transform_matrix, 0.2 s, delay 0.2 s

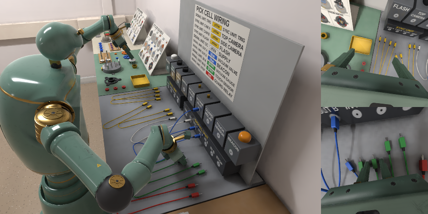R 545 -276 18, 49 7 -87, 14 -99 0, 29. L 454 381 255, 50 0 -87, 0 -100 0, 110. Camera 281 -844 742, 23 78 -58, 96 -29 0
right matrix: 0.858 0.137 0.494 0.545 0.119 -0.991 0.068 -0.276 0.499 0.001 -0.867 0.018; gripper: 0.029
left matrix: 0.867 -0.004 0.498 0.454 -0.003 -1.000 -0.003 0.381 0.498 0.001 -0.867 0.255; gripper: 0.110

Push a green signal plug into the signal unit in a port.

right matrix: 0.858 0.137 0.495 0.544 0.119 -0.991 0.068 -0.277 0.499 0.000 -0.866 0.018; gripper: 0.000
left matrix: 0.867 -0.004 0.498 0.454 -0.003 -1.000 -0.003 0.382 0.498 0.001 -0.867 0.255
